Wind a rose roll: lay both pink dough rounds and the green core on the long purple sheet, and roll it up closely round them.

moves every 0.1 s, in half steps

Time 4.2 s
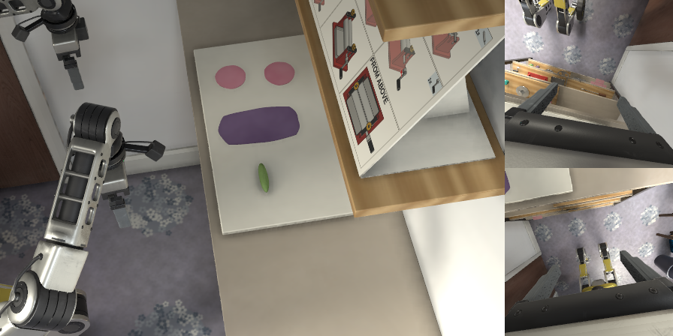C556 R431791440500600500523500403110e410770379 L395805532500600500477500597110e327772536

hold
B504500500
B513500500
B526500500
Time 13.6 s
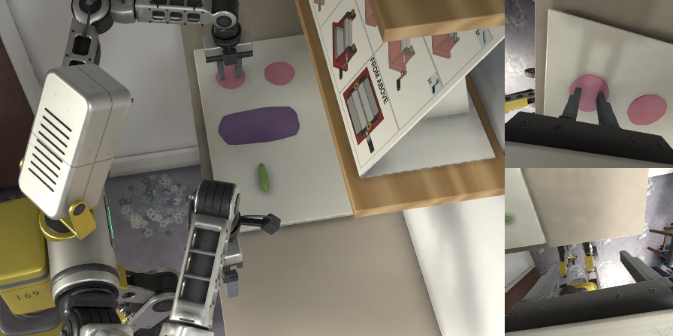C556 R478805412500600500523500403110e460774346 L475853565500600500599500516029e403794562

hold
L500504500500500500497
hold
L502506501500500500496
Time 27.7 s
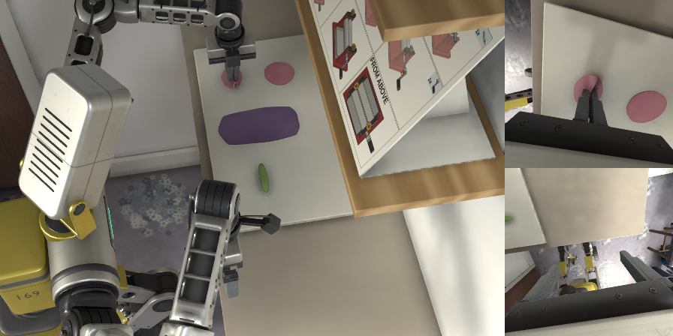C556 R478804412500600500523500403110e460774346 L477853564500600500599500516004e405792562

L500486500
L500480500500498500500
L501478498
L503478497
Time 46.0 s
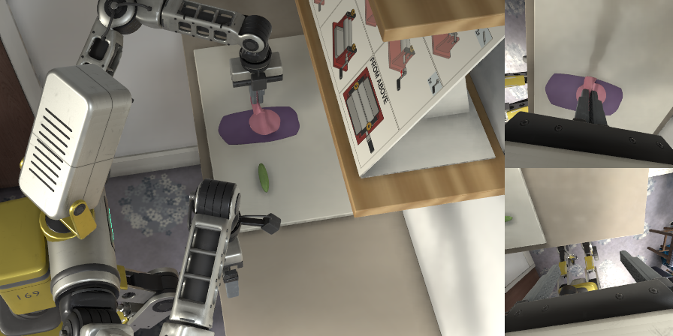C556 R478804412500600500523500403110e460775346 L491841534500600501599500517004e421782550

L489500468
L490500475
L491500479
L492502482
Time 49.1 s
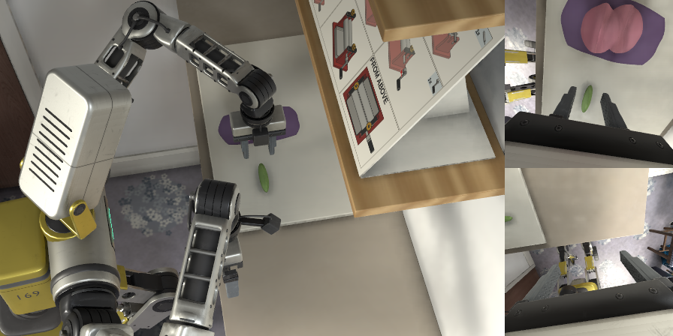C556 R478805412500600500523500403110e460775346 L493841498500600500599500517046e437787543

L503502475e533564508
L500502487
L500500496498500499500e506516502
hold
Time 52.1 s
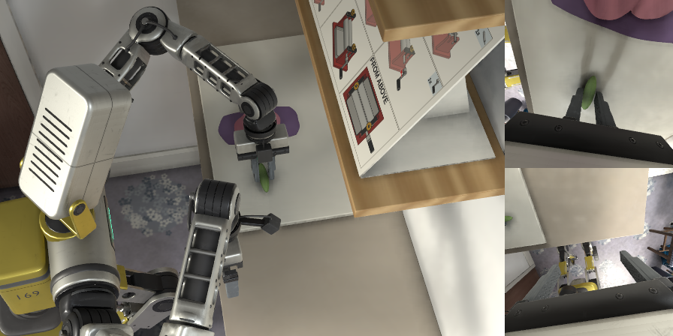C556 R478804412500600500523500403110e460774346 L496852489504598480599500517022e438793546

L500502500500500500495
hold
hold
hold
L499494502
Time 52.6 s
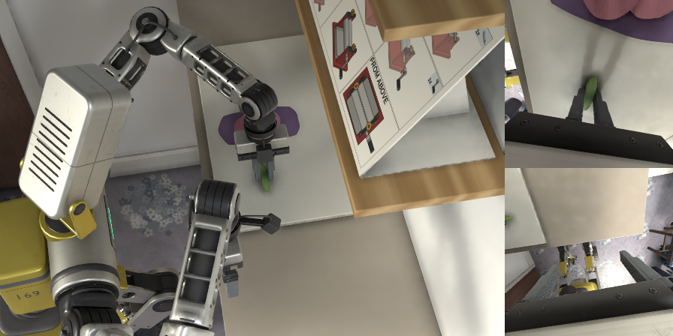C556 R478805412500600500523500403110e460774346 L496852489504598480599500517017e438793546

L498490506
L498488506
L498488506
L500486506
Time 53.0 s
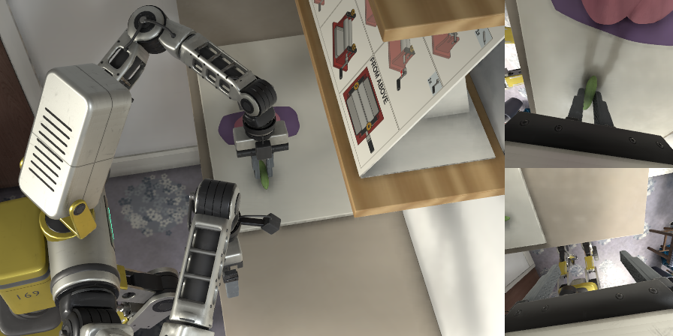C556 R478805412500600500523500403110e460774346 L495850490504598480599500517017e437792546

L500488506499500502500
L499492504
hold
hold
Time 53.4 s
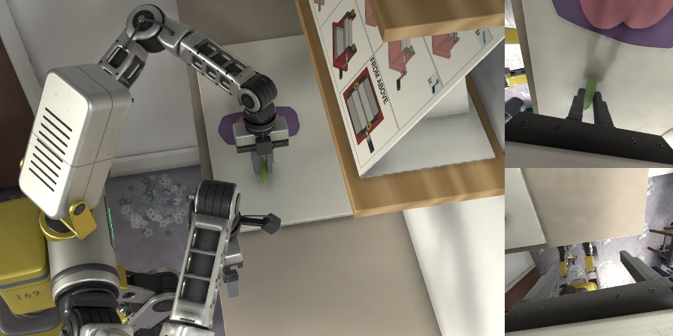C556 R478804412500600500523500403110e460774346 L495848491503598479599501517017e436792546

hold
L495494513
L490486526499500497500e476490512
L487486534e469484514
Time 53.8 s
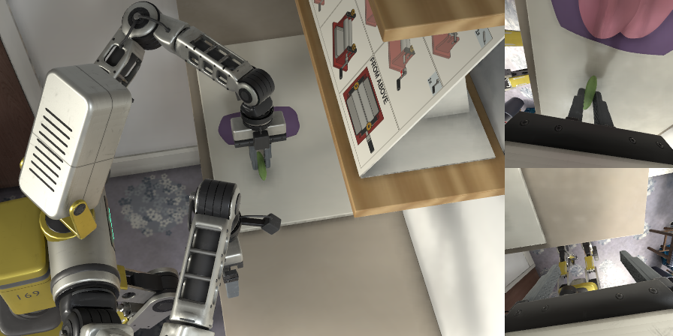C556 R478805412500600500523500403110e460775346 L494847495504598479599500517017e434791548

L487488534
L489494536
L487498540
L486500544
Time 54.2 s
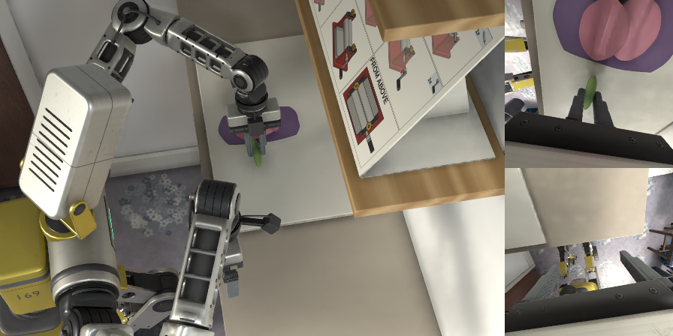C556 R478804412500600500523500403110e460775346 L491846503504598479599499517017e428791552

L485500546
L487500546e471500515
L488500544
L486498542
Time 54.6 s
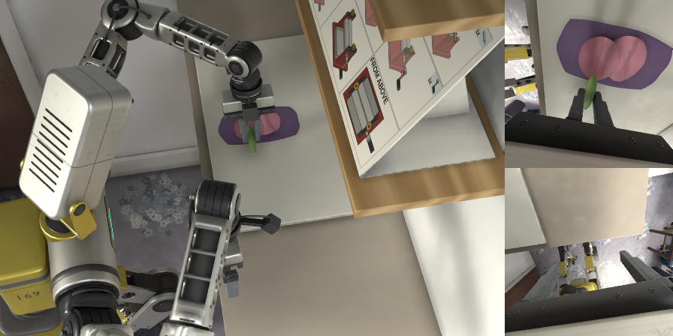C556 R478805412500600500523500403110e460775347 L488846512504598479599500517017e422791555

L487498540
L489500536
L490500533
L491500529
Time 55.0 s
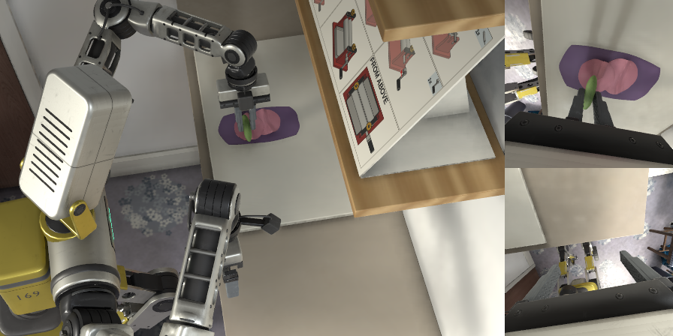C556 R478804412500600500523500403110e460775347 L486845520504598479599500517017e417793558

L492500522
L494502517
L497504514
L498506512
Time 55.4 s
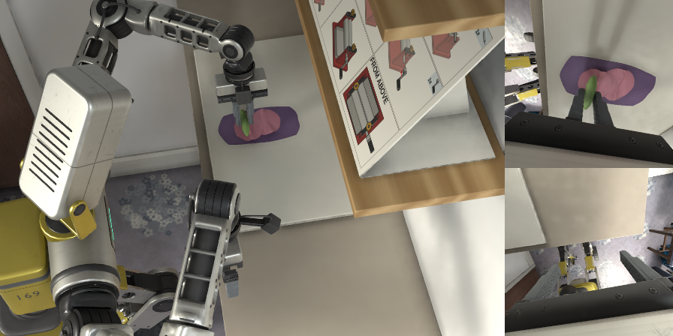C556 R478804412500600500523500403110e460775347 L485846524504598479599500517017e415794560

L498510510
L497510507
L498510506
hold
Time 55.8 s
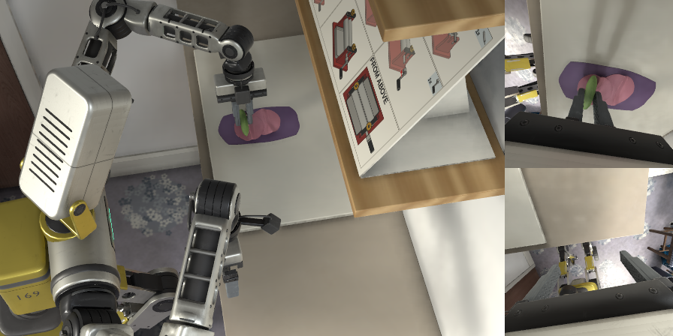C556 R478804412500600500523500403110e460775347 L484848525504598479599500517017e414795560

hold
hold
L501506498e501492496
L501512498
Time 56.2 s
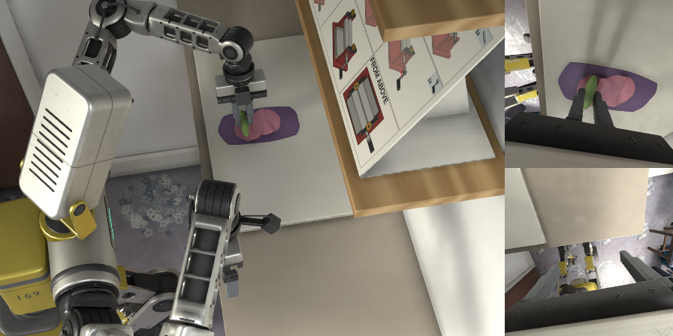C556 R478805412500600500523500403110e460775347 L484849525504598479599500517017e414795560

L503512499e501490496
L502510501
L502506501
L502506501
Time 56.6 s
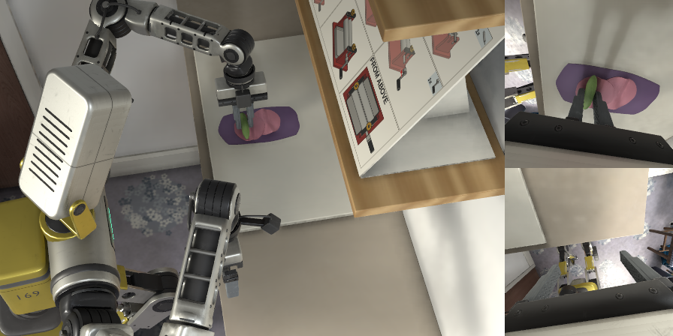C556 R478805412500600500523500403110e460775346 L484851525504598479599500517017e414794560

L502504501502500501500
L500502500502500501507
hold
hold
hold
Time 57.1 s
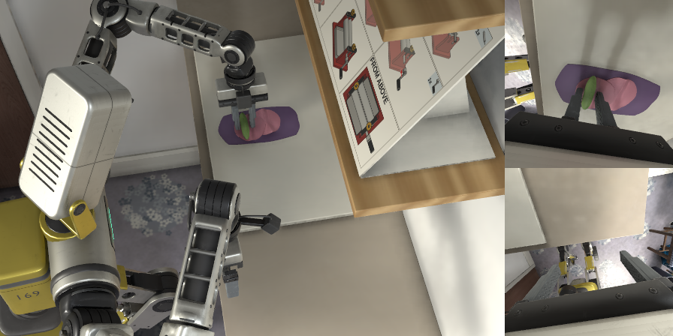C556 R478805412500600500523500403110e460775346 L485851525504598480599500517024e414794560

L500500500500500500506
hold
hold
hold
L499490502
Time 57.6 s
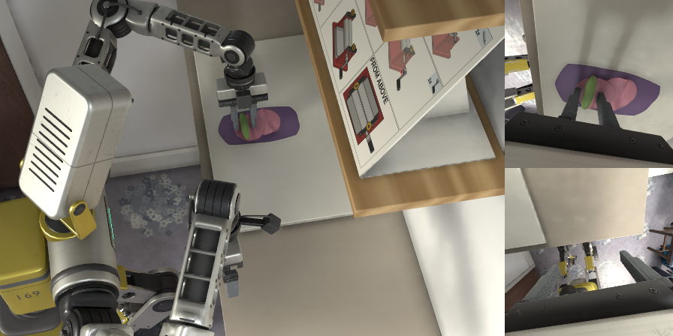C556 R478805412500600500523500403110e460775346 L485851525504598480599500517030e414794560

L499482502504500501500
L499478502
L497482501504500500500
L497486503504500500500
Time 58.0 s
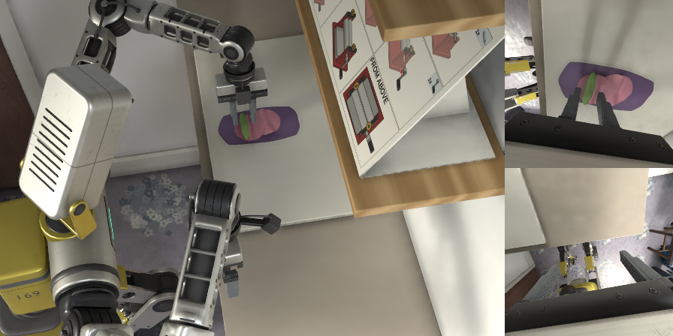C556 R478804412500600500523500403110e460775346 L484847525504598482599499517030e414792559

L495490502506500502503
L492492499508500501500
L484496496511500500493
L474496495511500500500
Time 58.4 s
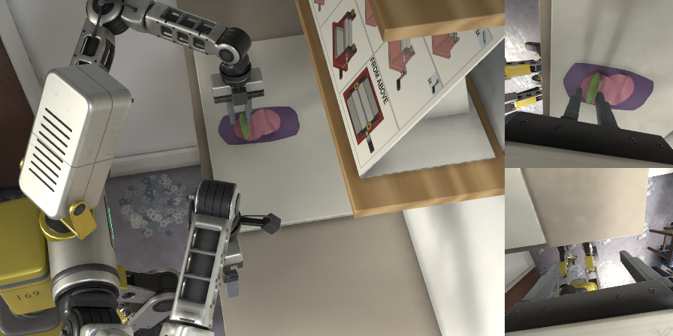C556 R478804412500600500523500403110e460775346 L482846525503599489599499517026e413790558

L468496494510500502500
L466498494510500502500
L470500493511500500500
L478504496509500499500
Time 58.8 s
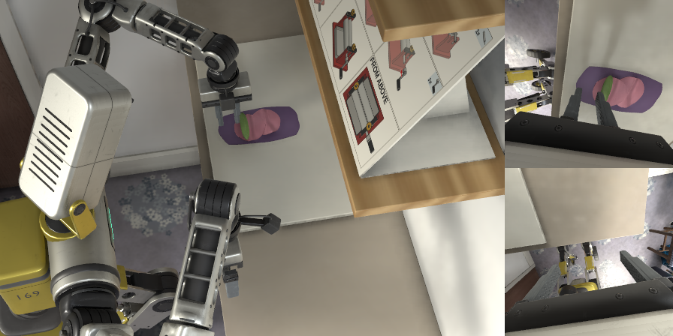C556 R478804412500600500523500403110e460775346 L475845524503600497599497517026e410789559

L484506498504500500503
L487510500502500501500
L490514498503500499494
L494520500504500500500
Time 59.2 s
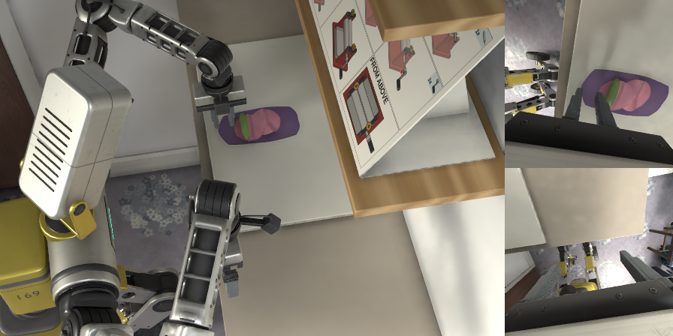C556 R478804412500600500523500403110e460775346 L472848524504600499599496517023e408789560

L496520500
L498514499
hold
hold
hold
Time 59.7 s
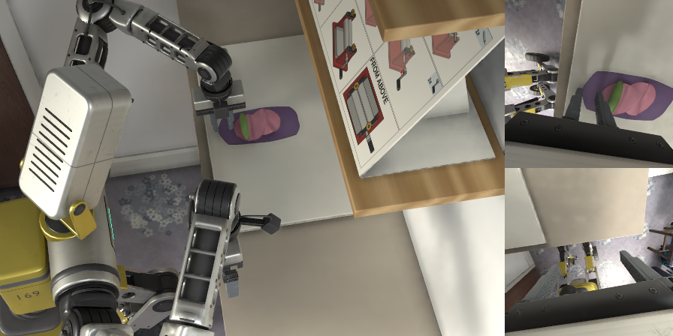C556 R478804412500600500523500403110e460775346 L472850524503600500599497517023e408790560

L498504499
L497506501
L497508501
L497508501
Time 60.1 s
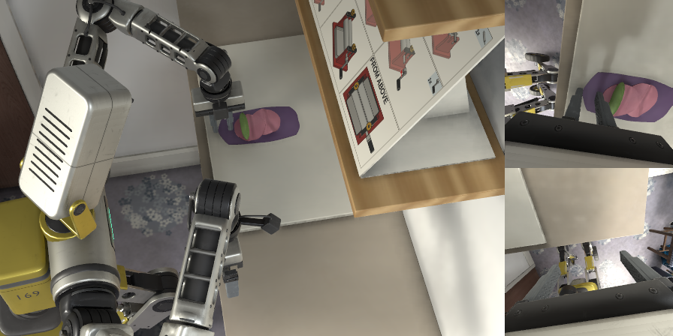C556 R478804412500600500523500403110e460775346 L472851524503600500599497517023e408790560

L498510499502500501500
L498508499
L498506499
hold
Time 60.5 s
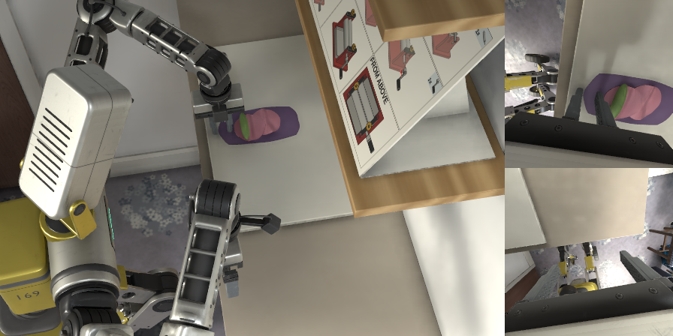C556 R478804412500600500523500403110e460775346 L471853524503600501599497517023e408791560

L500500500
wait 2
L500502500
hold
L500504500
L500506500500500500496
L502504501
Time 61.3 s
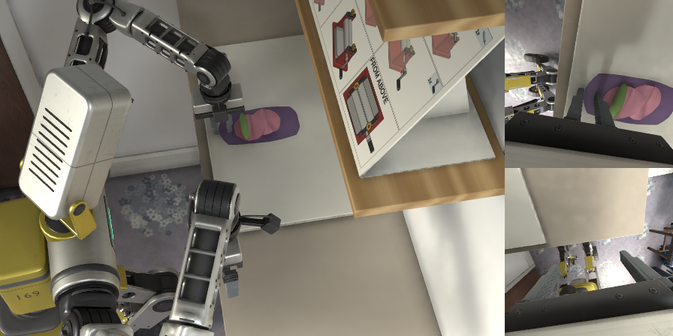C556 R478804412500600500523500403110e460775346 L472853524504600501599496517020e408791560

L502504501500500500497
hold
L502504501500500500496
L504504501
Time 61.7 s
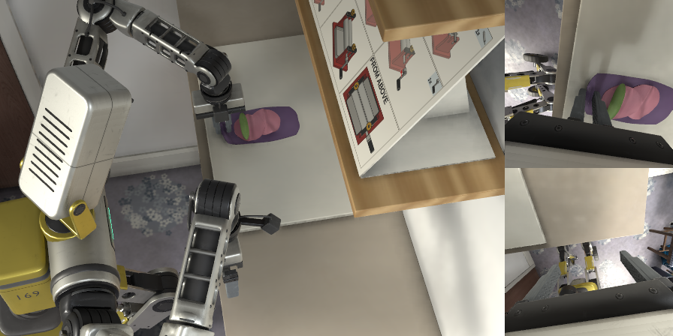C556 R478805412500600500523500403110e460775346 L472853524504600501599496517013e408791560

L504504501499500502497
L504504501
L504504501500500500497
L504504501
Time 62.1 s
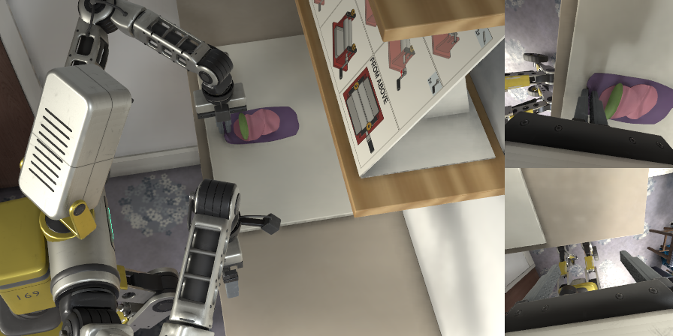C556 R478805412500600500523500403110e460775346 L473853524504600501599496517005e409790560

L504504501500500500497
hold
L504504501
hold
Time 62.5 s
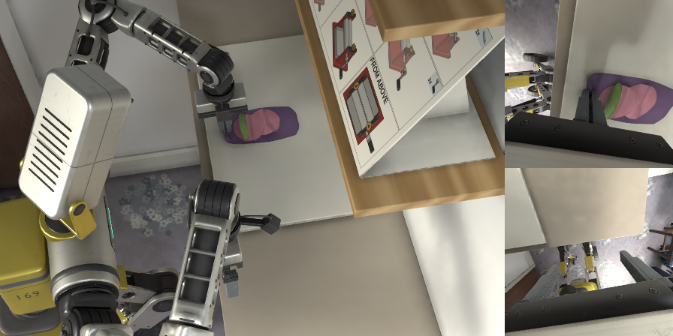C556 R478804412500600500523500403110e460775346 L473853524504600500599496517003e409790560

hold
L502504501500500500509
hold
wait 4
L500498500
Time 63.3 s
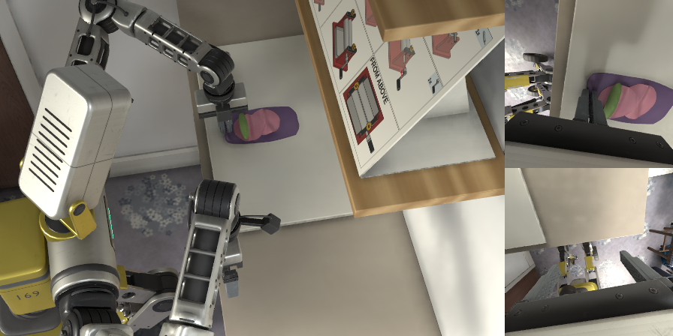C556 R478804412500600500523500403110e460775346 L473853524504600500599496517004e409790560

L502496501499500502500
L502494501
L502492501501500503500
L504490501501500503500
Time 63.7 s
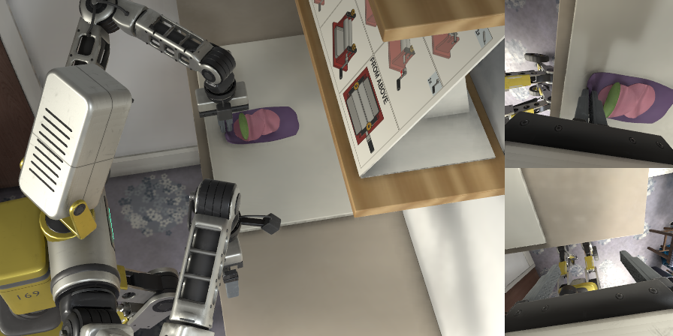C556 R478804412500600500523500403110e460775346 L474852524503600500599497517004e410790559

L506490500499500504500
L504492500498500506500
L504492500499500508500
L508490501499500508500
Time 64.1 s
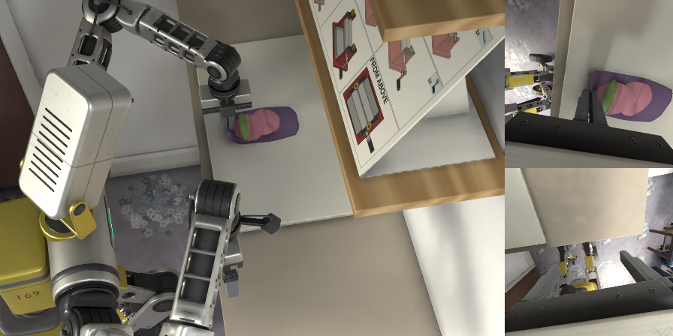C556 R478804412500600500523500403110e460775346 L475850524499600500599502517004e412788558

L510488502499500508500
L510488502498500510500
L510490502498500510500
L512492502498500510500
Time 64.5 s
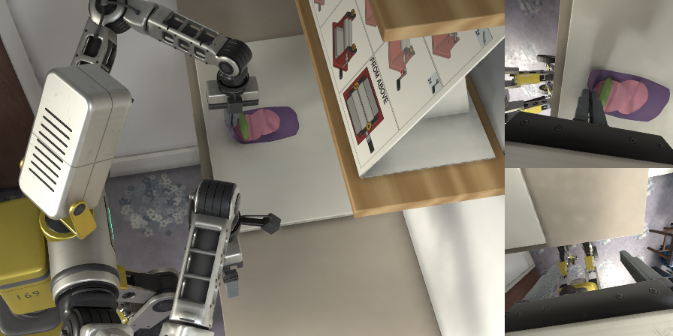C556 R478804412500600500523500403110e460775346 L477847525492600499598509517004e416787555

L512492502498500510500
L512494502498500510500
L510494502498500510500
L510496502498500510500
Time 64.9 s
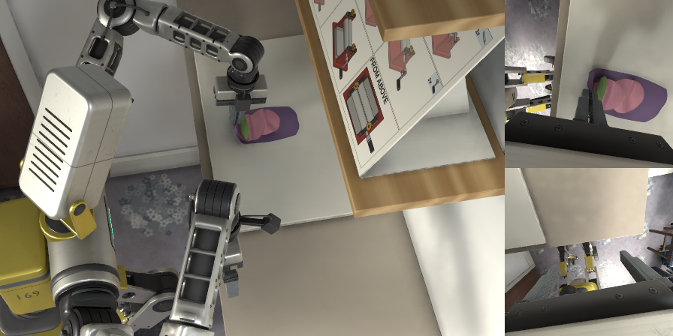C556 R478804412500600500523500403110e460775346 L479846525484599497597516516004e421786553

L510498502498500510500
L508500501
hold
L500500500500500500500
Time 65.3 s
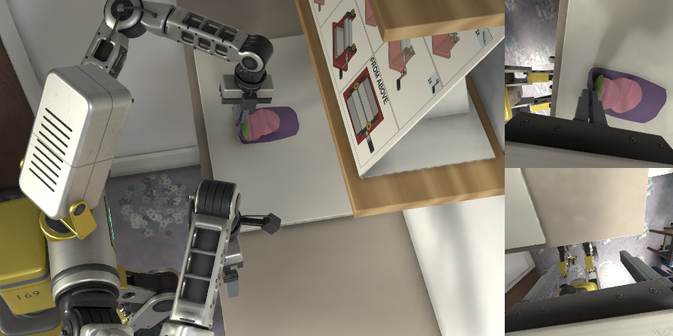C556 R478804412500600500523500403110e460775346 L481846525480598496596521516004e424786551

hold
hold
L504500501499500502500
L507500503500500506500
L510500502500500506500
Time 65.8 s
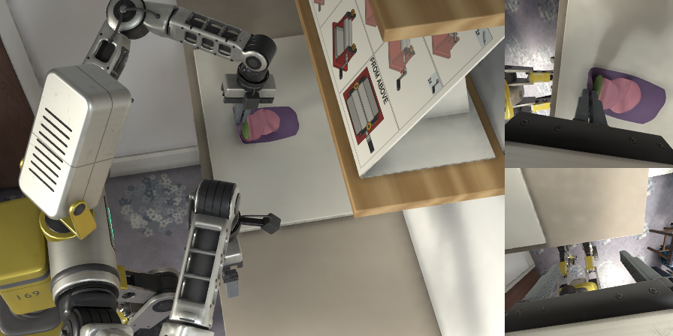C556 R478804412500600500523500403110e460775346 L482846526477597496596524516004e426786550

L510500502500500506500
L510500502498500506500
L510500502498500506500
L508500501500500506500
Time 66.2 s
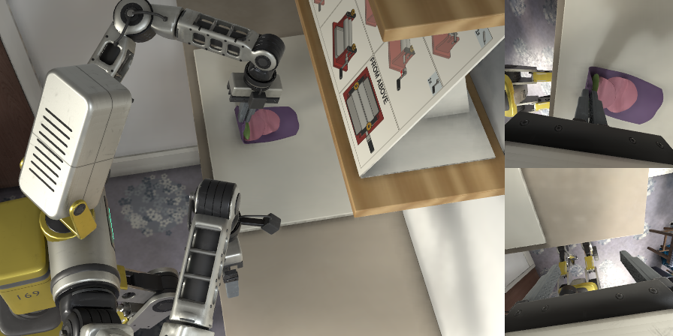C556 R478804412500600500523500403110e460775346 L484845526473596495595528516004e429786548

L508500501
L510500502499500504500
L510500502499500502500
L510502502
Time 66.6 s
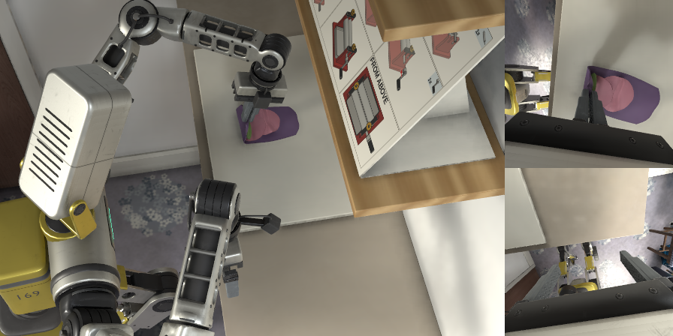C556 R478804412500600500523500403110e460775346 L486846526470595495594530516004e432787546

L510502502
L509500504499500502500
L509500504
L510500502
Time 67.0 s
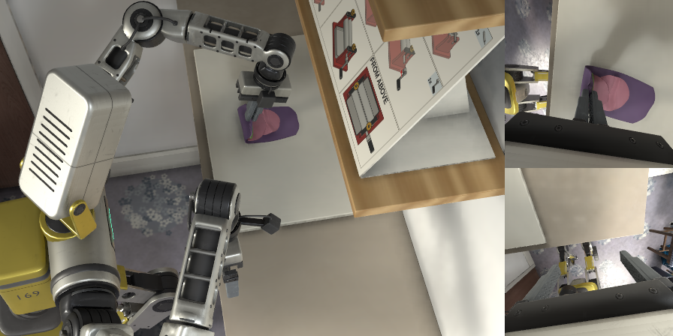C556 R478804412500600500523500403110e460775346 L488846527470595495594531516004e434787545

L510502502
L508502501
L508502501
hold
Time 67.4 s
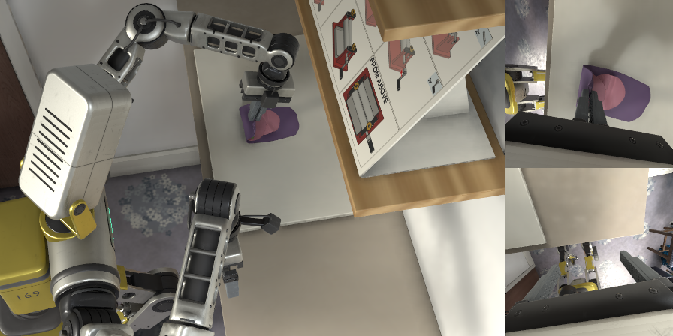C556 R478804412500600500523500403110e460775346 L490846527470595495594531516004e436788544

hold
hold
L500504500
L500506500
L500508500501500498500
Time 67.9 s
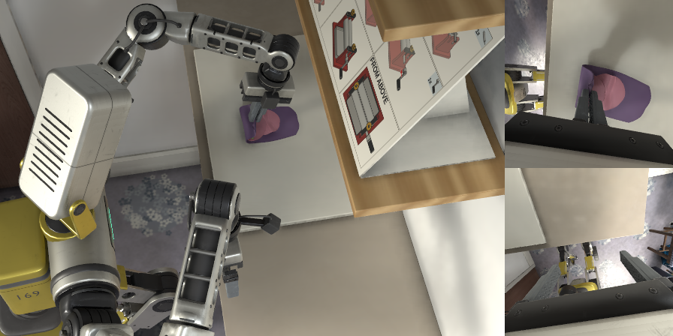C556 R478804412500600500523500403110e460775346 L490847527470595495594531516004e436788544

L500506500501500496515
L502504501501500496506
L506504502501500496510
L508502501500500496500
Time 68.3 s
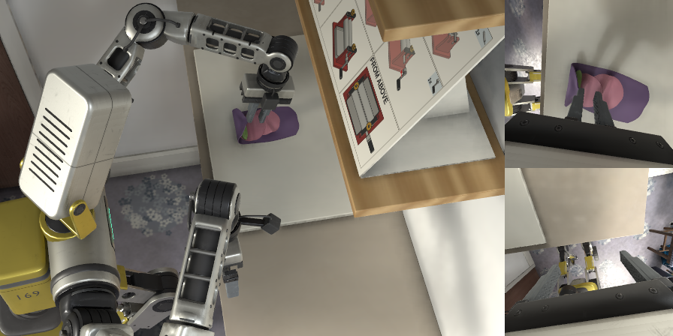C556 R478804412500600500523500403110e460775346 L491848527472596496595528516018e435788545

L508502501500500496508
L508502501501500496500
L511502500501500496508
L511502500500500494500
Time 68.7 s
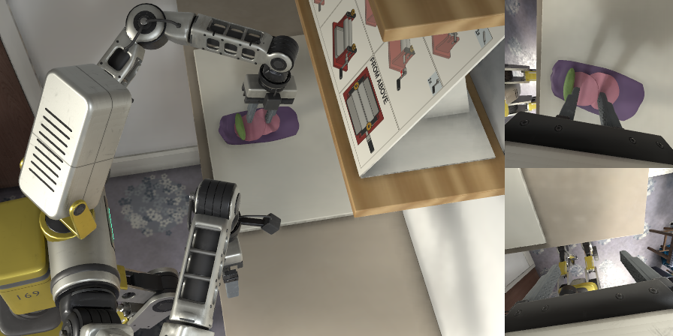C556 R478805412500600500523500403110e460775346 L493848527475597496596525516034e436788544

L510502502
L506500502
hold
hold
